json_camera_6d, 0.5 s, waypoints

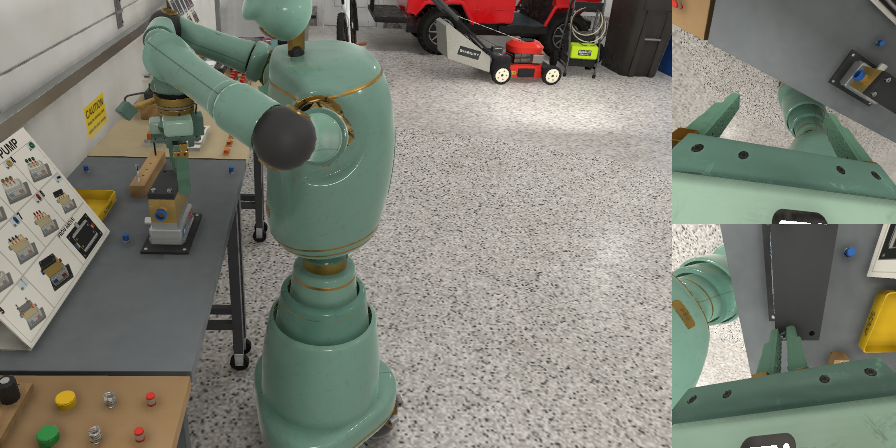R -377 -137 1369, -4 87 49, -97 9 -24, 9. L -286 -93 1057, -4 87 49, -30 -48 83, 110. Base. Camera 1567, 4 -87 -49
{"right": {"position": [-0.377, -0.137, 1.369], "rotation": [0.256, 0.482, -0.838, -0.966, 0.093, -0.242], "gripper": 0.009}, "left": {"position": [-0.286, -0.093, 1.057], "rotation": [-0.953, 0.112, -0.282, -0.300, -0.477, 0.826], "gripper": 0.110}, "base": [0.000, 0.000, 0.000]}

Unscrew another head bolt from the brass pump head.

{"right": {"position": [-0.376, -0.138, 1.368], "rotation": [0.965, 0.162, -0.204, -0.257, 0.464, -0.848], "gripper": 0.007}, "left": {"position": [-0.286, -0.093, 1.057], "rotation": [-0.953, 0.112, -0.282, -0.300, -0.477, 0.826], "gripper": 0.110}, "base": [0.000, 0.000, 0.000]}
